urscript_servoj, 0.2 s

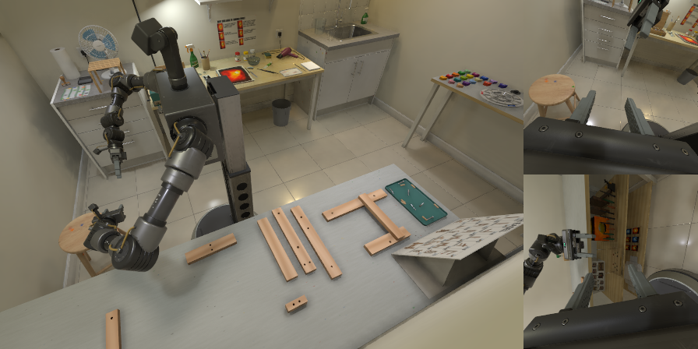R joints 75 51 -108 117 -15 0 -47, 452 -113 128, 14 80 -58, 24 -59 -77, 60. L joints 57 40 -87 94 -26 19 -134, 491 65 82, 0 -90 -44, -100 0 0, 53. Torso joints 782. Base. Camera 93 926 975, -26 -64 -73, -92 39 -2
servoj([1.3009, 0.8903, -1.8832, 2.0460, -0.2700, -0.0007, -0.8289]) # right
rq_move(115) # right
servoj([0.9930, 0.6956, -1.5163, 1.6409, -0.4557, 0.3374, -2.3330]) # left
rq_move(133) # left
set_torso([0.782])
set_base([0.000, 0.000, 0.0000])

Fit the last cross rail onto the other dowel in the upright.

servoj([1.0993, 0.7910, -1.5612, 1.6855, -0.5982, 0.2911, -2.3232]) # left
rq_move(111) # left
